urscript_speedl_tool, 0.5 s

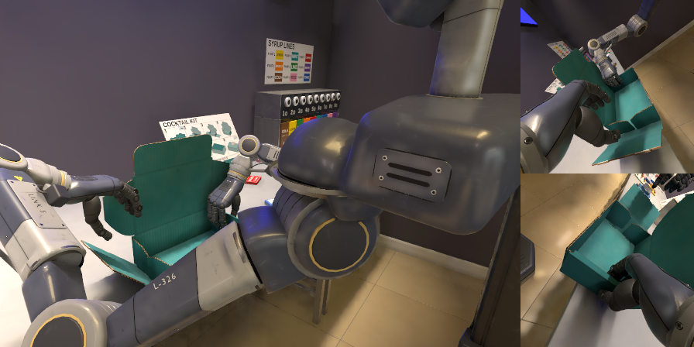R -76 441 849, 2 100 3, -64 4 -77, 3, tips 16 37 123, 22 55 125, 5 55 124, -12 56 121, -27 54 109. L -269 311 599, 22 93 31, -53 38 -76, 55, tips 15 -12 124, 21 -82 126, 3 -82 125, -12 -82 122, -27 -84 109. Base. Camera 1368, 1 31 95, 100 -4 0

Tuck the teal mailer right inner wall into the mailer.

speedl(in_tool([-0.003, -0.005, 0.002, -0.01, 0.00, 0.00]), a=5) # right
rq_move(255) # right
set_thumb([0.000, 0.000, 0.000]) # right
set_index([-0.001, 0.005, 0.003]) # right
set_middle([0.000, 0.000, 0.000]) # right
set_ring([0.000, 0.000, 0.000]) # right
set_little([0.000, 0.000, 0.000]) # right
speedl(in_tool([-0.003, -0.005, 0.003, 0.00, 0.00, 0.00]), a=5) # left
rq_move(108) # left
set_thumb([0.000, 0.000, 0.000]) # left
set_index([0.000, 0.000, 0.000]) # left
set_middle([0.000, 0.000, 0.000]) # left
set_ring([0.000, 0.000, 0.000]) # left
set_little([0.000, 0.000, 0.000]) # left
set_base([0.130, -0.198, 0.096])
